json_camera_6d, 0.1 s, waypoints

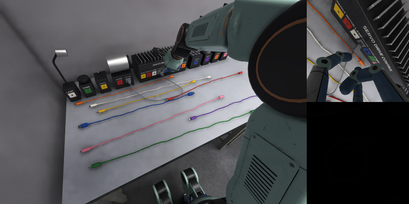R 66 -182 645, -23 14 96, 69 -68 26, 28, tips 0 -22 146, -18 -10 96, -20 12 146. Base. Camera 466, 0 -67 -75
{"arm": {"position": [0.066, -0.182, 0.645], "rotation": [-0.691, -0.721, -0.058, 0.686, -0.679, 0.260], "gripper": 0.028, "thumb": [0.000, -0.022, 0.146], "index": [-0.018, -0.010, 0.096], "middle": [-0.020, 0.012, 0.146]}, "base": [0.000, 0.000, 0.000]}

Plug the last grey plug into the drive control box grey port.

{"arm": {"position": [0.067, -0.179, 0.641], "rotation": [-0.704, -0.708, -0.044, 0.679, -0.691, 0.247], "gripper": 0.028, "thumb": [0.000, -0.022, 0.147], "index": [-0.018, -0.010, 0.096], "middle": [-0.020, 0.012, 0.146]}, "base": [0.000, 0.000, 0.000]}
